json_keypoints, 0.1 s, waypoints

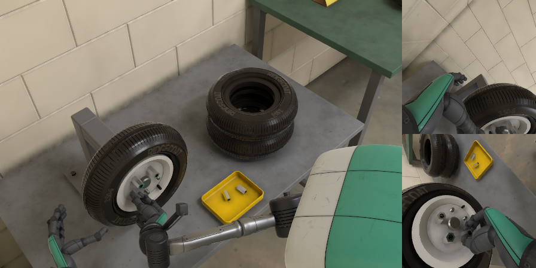R 594 -9 256, 99 -16 0, -9 -55 -83, 10, tips 17 32 124, 24 57 126, 6 58 125, -10 40 60, -21 41 54. L 646 126 275, 19 -98 -1, -98 -19 1, 96, tips 15 21 118, 21 -115 119, 4 -115 120, -13 -116 117, -28 -113 96. Base. Camera 25 358 1208, 45 -50 -74, -77 -64 -4
{"right": {"points": [475.4, 9.3, 256.2, 595.2, -1.0, 268.9, 592.6, -17.7, 243.9], "thumb": [17.3, 32.1, 124.0], "index": [24.0, 56.7, 125.8], "middle": [6.4, 57.8, 125.2], "ring": [-9.8, 40.0, 59.6], "little": [-20.9, 40.6, 53.7]}, "left": {"points": [623.7, 243.3, 275.9, 589.5, 114.5, 275.3, 703.4, 136.5, 274.0], "thumb": [15.2, 20.9, 117.7], "index": [20.8, -114.8, 118.9], "middle": [3.9, -115.4, 120.2], "ring": [-12.7, -115.7, 116.7], "little": [-28.1, -112.8, 96.2]}, "base": [0.0, 0.0, 0.000]}

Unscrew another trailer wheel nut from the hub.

{"right": {"points": [474.4, 10.5, 256.3, 594.3, -0.3, 260.0, 591.2, -18.3, 251.8], "thumb": [15.4, 42.4, 120.8], "index": [22.7, 49.0, 122.4], "middle": [5.5, 51.6, 122.9], "ring": [-9.8, 41.0, 57.5], "little": [-20.8, 40.5, 52.4]}, "left": {"points": [624.2, 244.1, 276.8, 589.5, 115.4, 274.9, 703.5, 137.0, 274.4], "thumb": [15.2, 20.3, 117.9], "index": [20.7, -114.3, 119.0], "middle": [4.0, -114.5, 120.1], "ring": [-12.6, -115.2, 116.6], "little": [-28.0, -112.2, 96.5]}, "base": [-0.1, 0.4, 0.000]}
